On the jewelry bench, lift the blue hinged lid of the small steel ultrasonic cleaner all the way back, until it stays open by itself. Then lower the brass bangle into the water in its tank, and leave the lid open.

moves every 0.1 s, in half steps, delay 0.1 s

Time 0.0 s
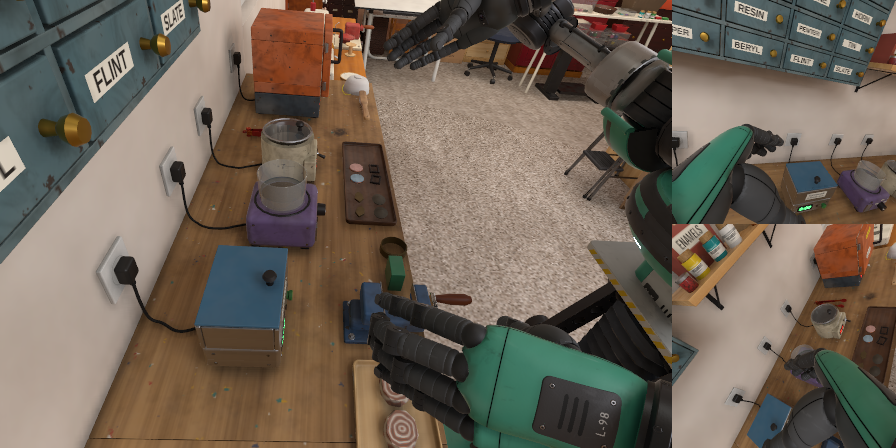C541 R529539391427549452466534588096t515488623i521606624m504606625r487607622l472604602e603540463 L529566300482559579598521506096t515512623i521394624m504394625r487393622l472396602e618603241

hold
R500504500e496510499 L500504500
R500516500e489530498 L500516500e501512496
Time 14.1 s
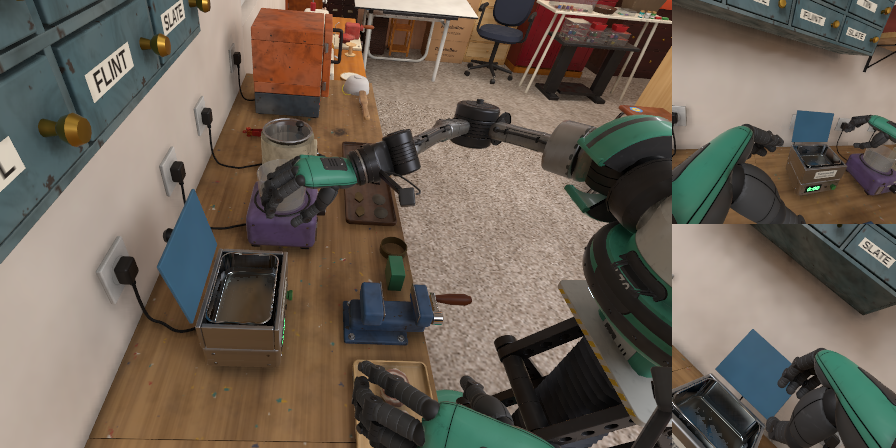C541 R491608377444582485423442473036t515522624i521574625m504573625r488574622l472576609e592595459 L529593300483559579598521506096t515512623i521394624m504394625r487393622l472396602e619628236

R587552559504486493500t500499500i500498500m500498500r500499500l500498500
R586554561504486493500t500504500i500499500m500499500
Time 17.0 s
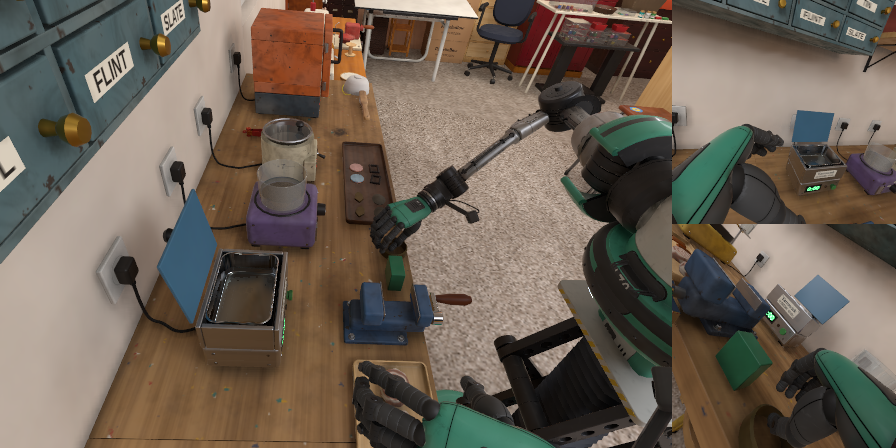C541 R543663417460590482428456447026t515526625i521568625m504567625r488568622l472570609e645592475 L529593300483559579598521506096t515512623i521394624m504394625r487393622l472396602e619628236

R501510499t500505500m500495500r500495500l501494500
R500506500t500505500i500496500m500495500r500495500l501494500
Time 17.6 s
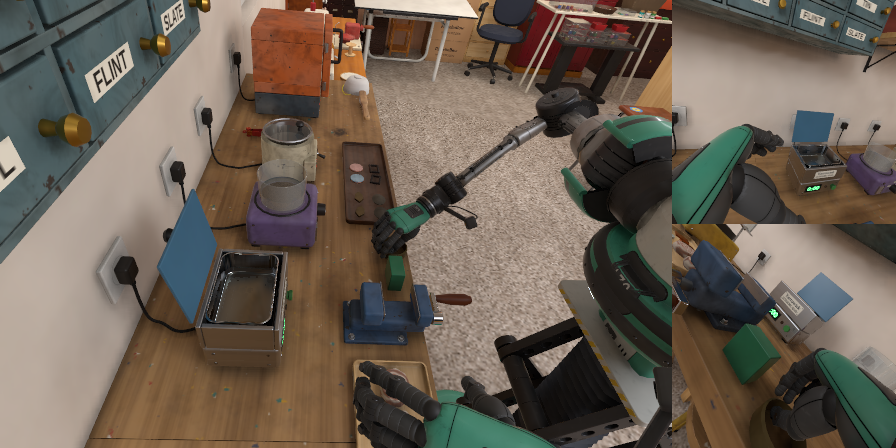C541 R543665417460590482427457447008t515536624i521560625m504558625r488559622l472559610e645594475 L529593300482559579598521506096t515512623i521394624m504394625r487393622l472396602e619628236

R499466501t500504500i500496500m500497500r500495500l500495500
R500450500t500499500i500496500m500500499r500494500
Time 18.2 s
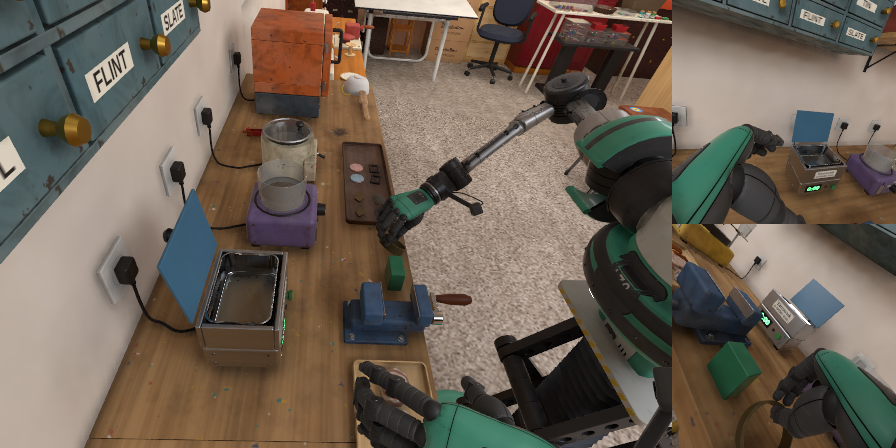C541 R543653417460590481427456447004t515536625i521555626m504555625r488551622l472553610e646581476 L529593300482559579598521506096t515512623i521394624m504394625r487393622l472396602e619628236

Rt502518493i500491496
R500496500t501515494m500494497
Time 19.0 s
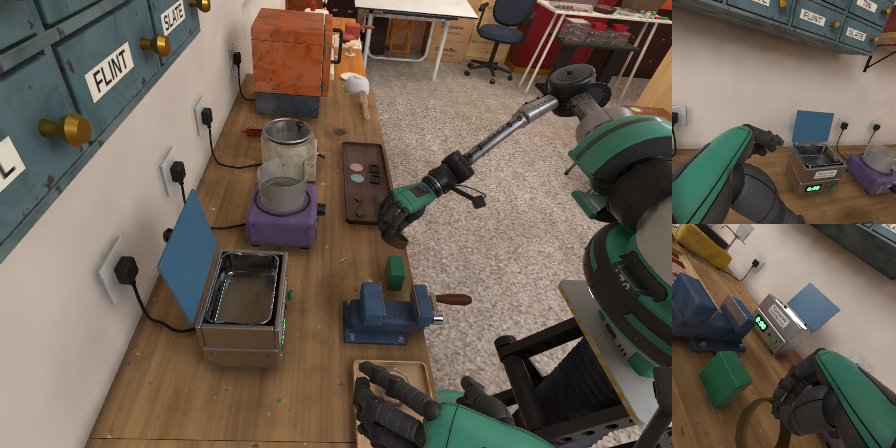C541 R543651417460590481427456447000t515540624i521556625m503554625r488550622l472553610e646580475 L529593300483559579598521506096t515512623i521394624m504394625r487393622l472396602e619628236

R478472482504492501500e470484500
R468464473507490501500e460478501
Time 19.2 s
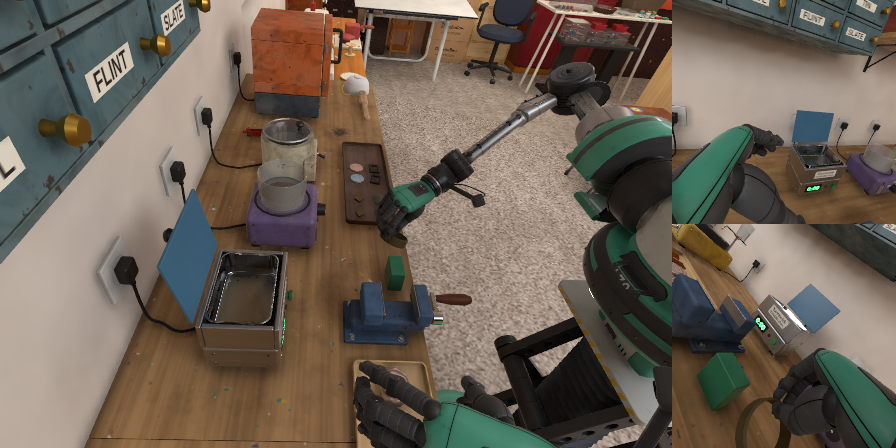C541 R541648415460590482429457445000t515540624i521556625m503554625r488550622l472553610e643578476 L529593300482559579598521506096t515512623i521394624m504394625r487393622l472396602e619628236

R462456470509488503500e459480500
R462456467509488503500e459482500
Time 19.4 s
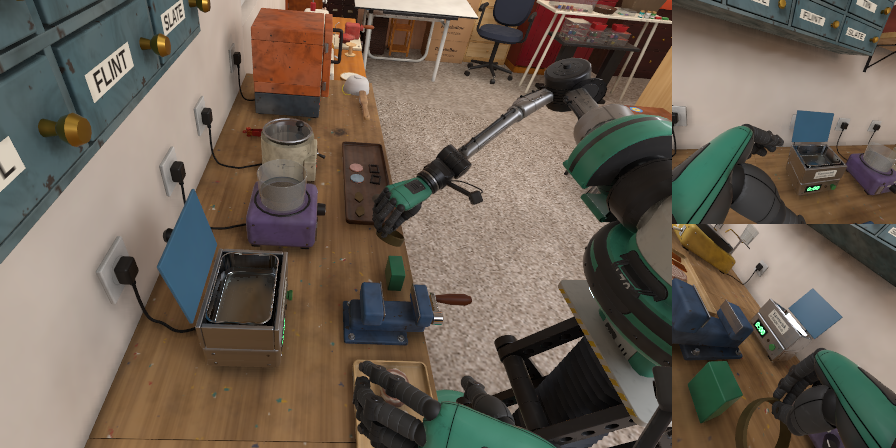C541 R539645413460590482430458442000t515540624i521556625m503554625r488550622l472553610e641577476 L529593300482559579598521506096t515512623i521394624m504394625r487393622l472396602e619628236

R456452465509486503500
R445440457512482505500
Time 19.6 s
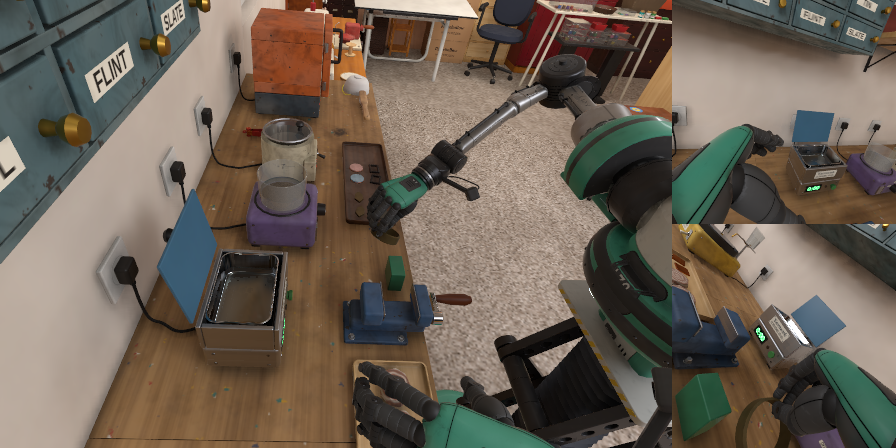C541 R534640409460590484434460437000t515540624i521556625m503554625r488550622l472553610e634576475 L529593300482559579598521506096t515512623i521394624m504394625r487393622l472396602e619628236

R433430446513478507500
R424428443516476507500
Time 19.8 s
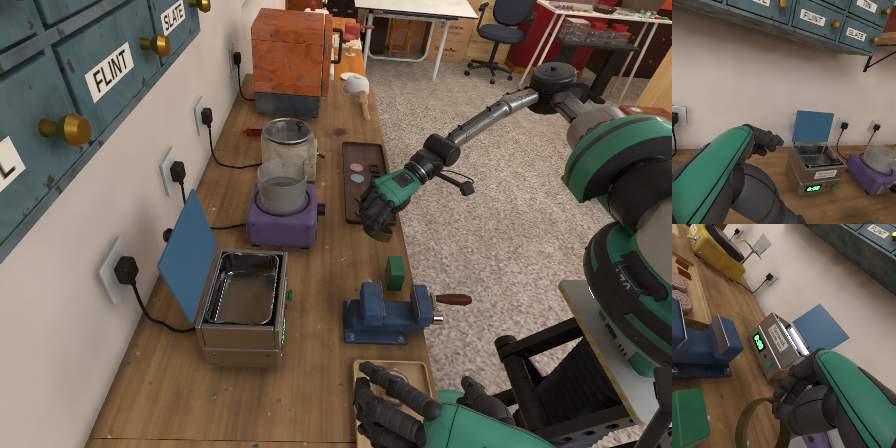C541 R527633404459590485440461430000t515540624i521556625m503554625r488550622l472553610e629586476 L529593300482559579598521506096t515512623i521394624m504394625r487393622l472396602e619628236

R422436443516476504500
R420442439516476504500
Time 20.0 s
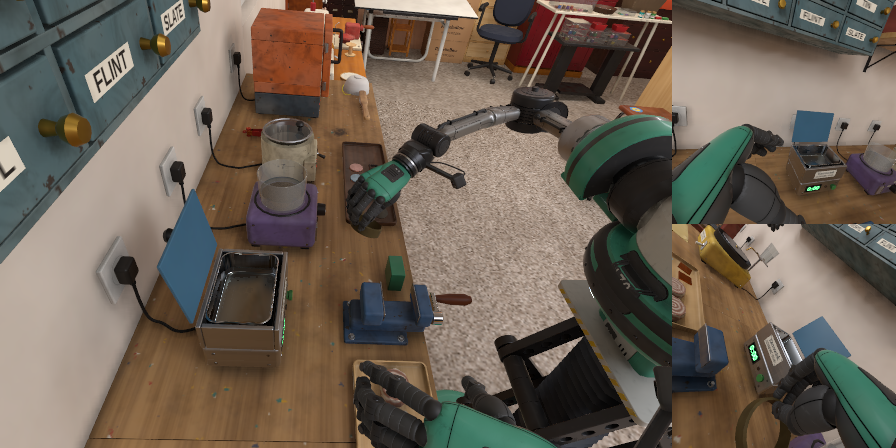C541 R520627398460590486447464423000t515540624i521556625m503554625r488550622l472553610e619600472 L529593300482559579598521506096t515512623i521394624m504394625r487393622l472396602e619628236

R419448435517474505500
R418452432519472506500t500514495m501493497
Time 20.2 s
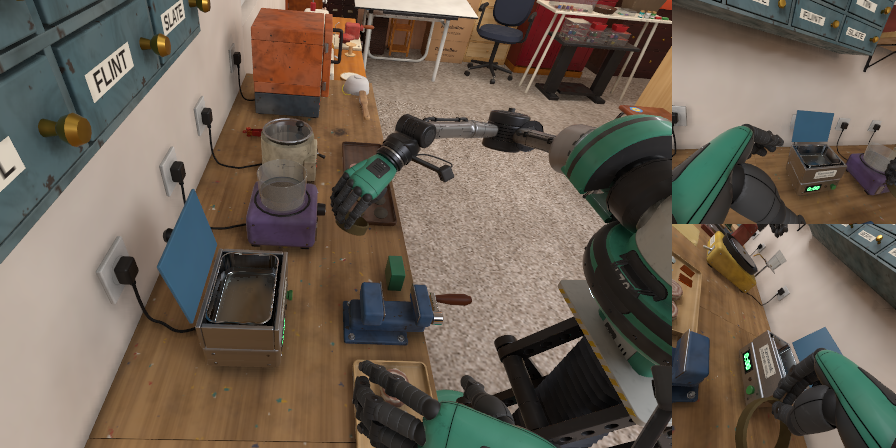C541 R511622392459591488455468417000t515540624i521556625m503554625r488550622l472553610e606609465 L529593300482559579598521506096t515512623i521394624m504394625r487393622l472396602e619628236

R417460431519472506500
R414466431519472506500
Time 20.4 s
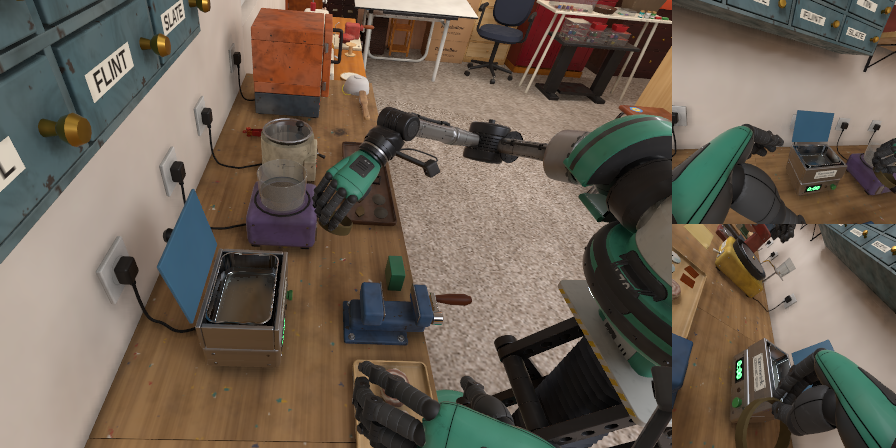C541 R505618386459590489462472412000t515540624i521556625m504554625r488550622l472553610e600610461 L529593300482559579598521506096t515512623i521394624m504394625r487393622l472396602e619628236

R413476429519472506500
R410484430519472506500
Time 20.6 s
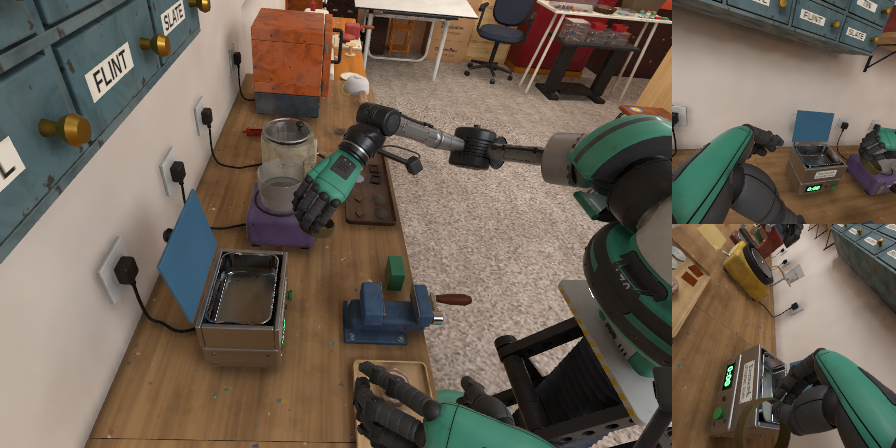C541 R494614377458590491474479406000t515540624i521556625m504554625r488550622l472553610e583609446 L529593300482559579598521506096t515512623i521394624m504394625r487393622l472396602e619628236

R410496430519472506500
R411504431519472506500
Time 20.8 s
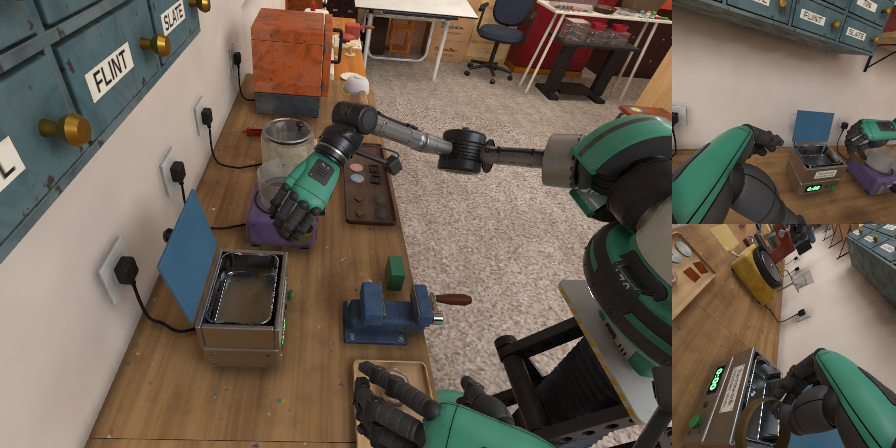C541 R485614370457590492485485402000t515540624i521556625m504554625r488550622l472553610e574605435 L529593300482559579598521506096t515512623i521394624m504394625r487393622l472396602e619628236

R421516438516474507500
R437528450514480505500
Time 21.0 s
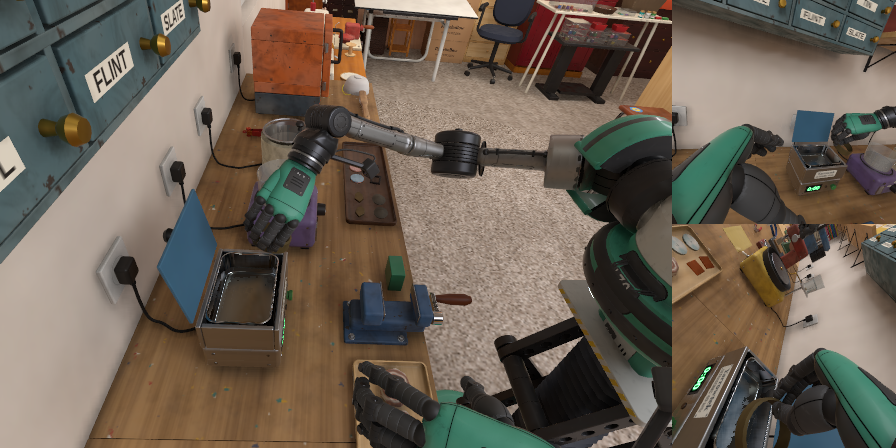C541 R477615363456590493495490401000t515540624i521556625m504554625r488550622l472553610e568600423 L529593300482559579598521506096t515512623i521394624m504394625r487393622l472396602e619628236

R456538468510486504500
R475536485
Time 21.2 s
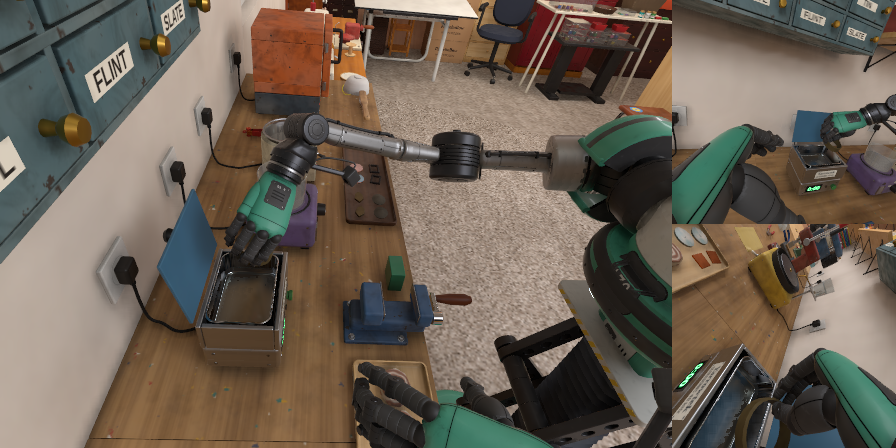C541 R473617360456590495499494400000t515540624i521556625m504554625r488550622l472553610e567598419 L529593299482559579598521506096t515512623i521394624m504394625r487393622l472396602e619628236

R490528499
R497514503500500503500
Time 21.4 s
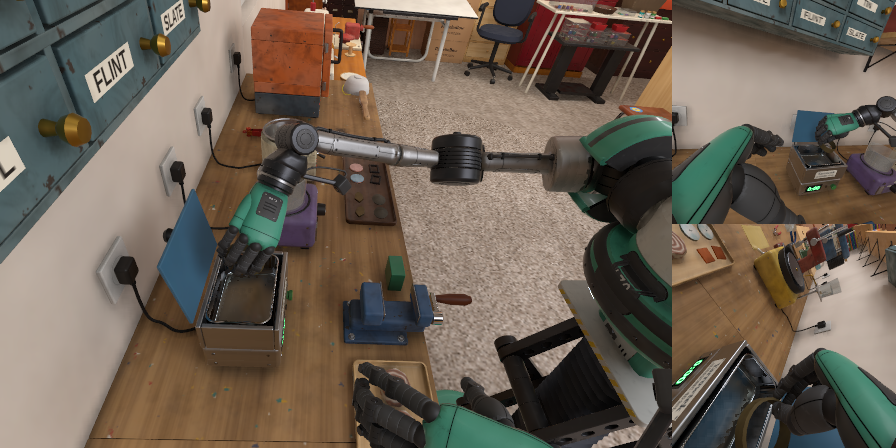C541 R471621358456589495501495400000t515540624i521556625m504554625r488550622l472553610e565597413 L529593299482559579598521506096t515512623i521394624m504394625r487393622l472396602e619628236

hold
hold
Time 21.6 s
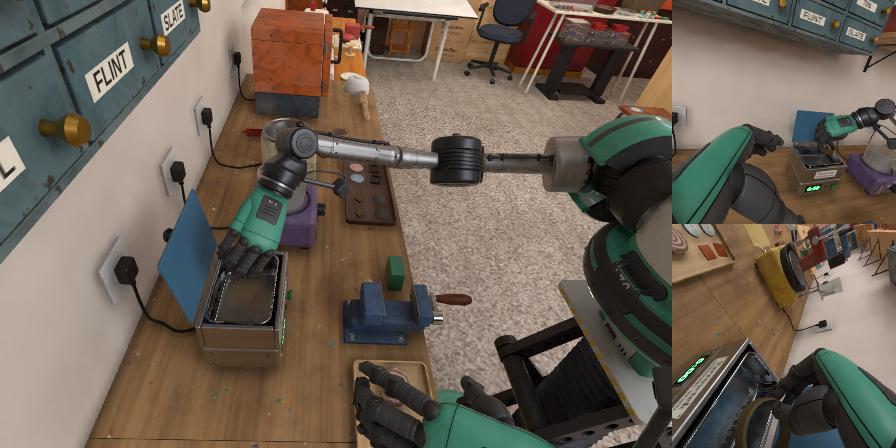C541 R471622358455589494502495400000t515540624i521556625m504554625r488550622l472553610e566597413 L529593300483559579598521506096t515512623i521394624m504394625r487393622l472396602e619628236

hold
R500518503500502500500
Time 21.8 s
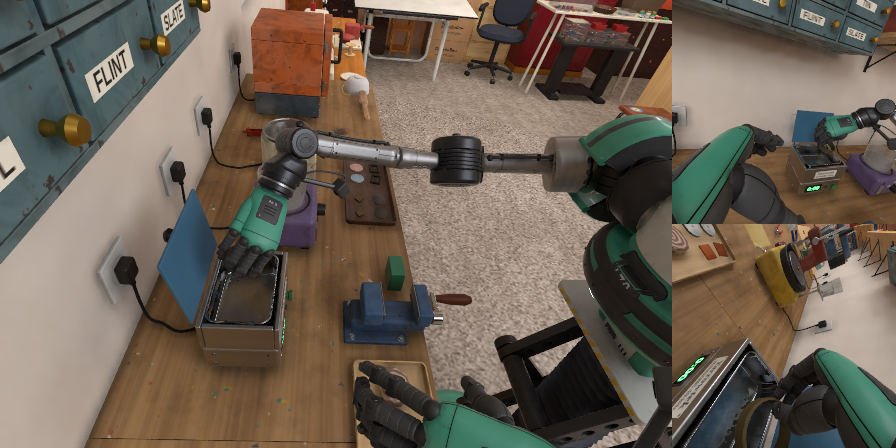C541 R471622358455589495502495400000t515540624i521556625m504554625r488550622l472553610e566597413 L529593300482559579598521506096t515512623i521394624m504394625r487393622l472396602e619628236

R499538504
R499554504500502500500
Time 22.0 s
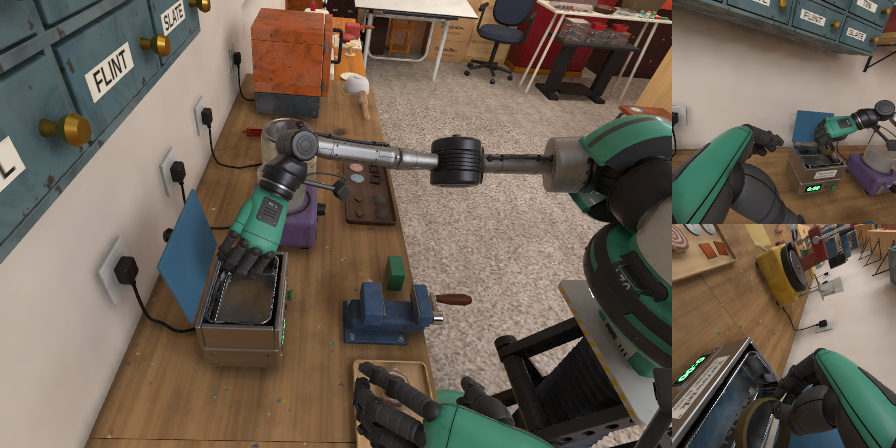C541 R471624359455589495501495400000t515540624i521556625m504554625r488550622l472553610e566598413 L529593299482559579598521506096t515512623i521394624m504394625r487393622l472396602e619628236

R499556501
R501558501t499514495m501493496
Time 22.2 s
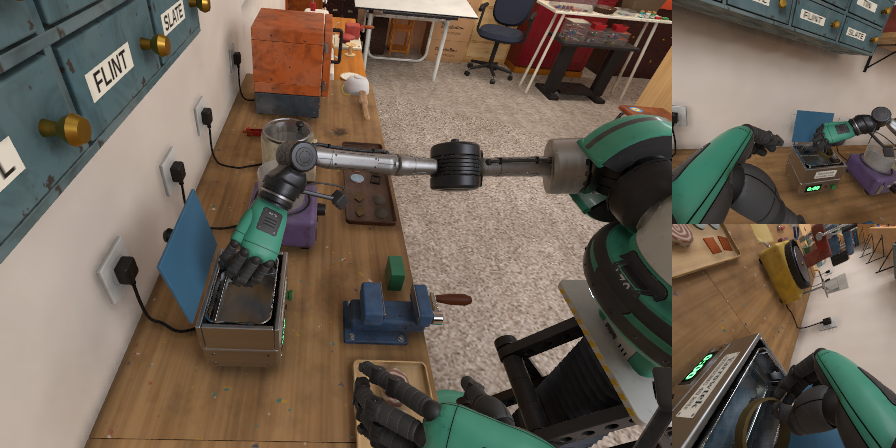C541 R471631359455589495501495400000t515540624i521556625m504554625r488550622l472553610e567602414 L529593300483559579598521506096t515512623i521394624m504394625r487393622l472396602e619628236

R501556501
R500548500
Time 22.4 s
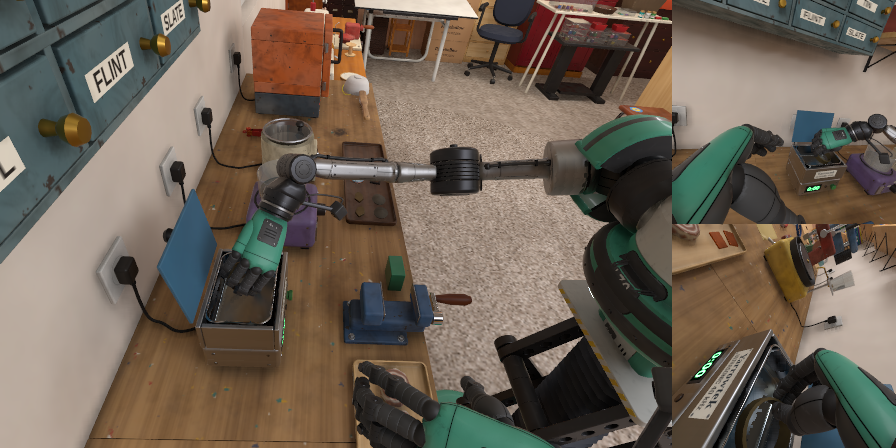C541 R471637359455589495500495400000t515540624i521556625m505554625r488550622l472553610e567604414 L529593300483559579598521506096t515512623i521394624m504394625r487393622l472396602e619628236

R500538500e503510500
R500526500
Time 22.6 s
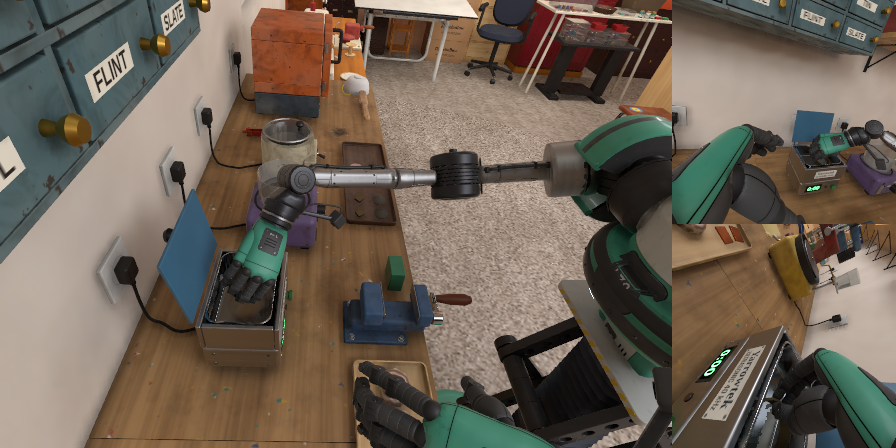C541 R471641359455589495501495400000t515540624i521556625m505554625r488550622l472553610e568606413 L529593300483559579598521506096t515512623i521394624m504394625r487393622l472396602e619628236

R500520503t500510496i500493497m500494497
R500512500t500503499i500498499m500498499
